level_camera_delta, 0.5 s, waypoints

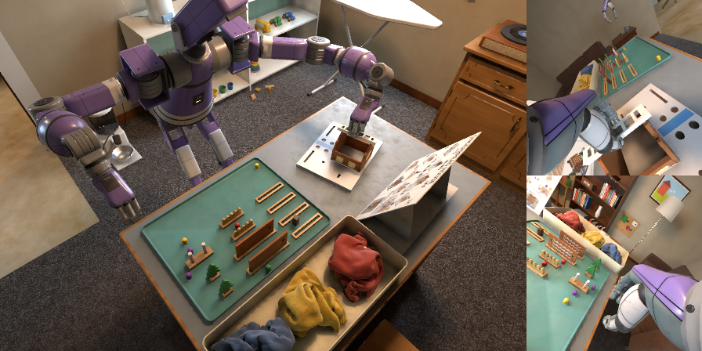R -372 761 530, 0 100 0, 68 0 -73, 32, tips 15 23 124, 21 70 126, 4 70 125, -13 71 122. L 348 845 948, 5 100 -6, 61 2 79, 19, tips 15 -29 125, 23 -64 125, 7 -63 126, -10 -43 56. Base. Camera 1816, 0 76 65, 100 1 0

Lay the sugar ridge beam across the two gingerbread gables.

R500500500500500500499t500500500i500500500m500501500r500500500 L501504500500500500486t501484495i499507497m499510496r500501500
